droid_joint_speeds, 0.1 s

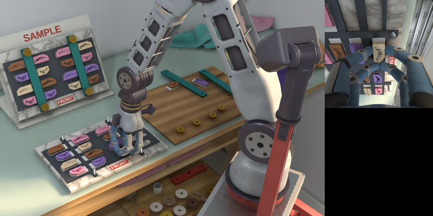R joints -2 23 135 18 18 -169, 691 37 36, 8 10 -99, -90 43 -3, 20, tips 18 -17 147, 18 18 147, -18 8 143, -18 -6 143. Torso joints 383. Base. Camera 94 1056 1051, 34 -73 -59, -89 -46 5

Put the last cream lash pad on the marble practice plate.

[0.00, 0.00, 0.00, 0.00, 0.00, 0.00, 0.84, 0.000, 0.000, 0.000, 0.000, 0.000, 0.000, 0.000, 0.012, 0.009, 0.000, -0.012, 0.010, 0.000, 0.000, 0.000, 0.00]
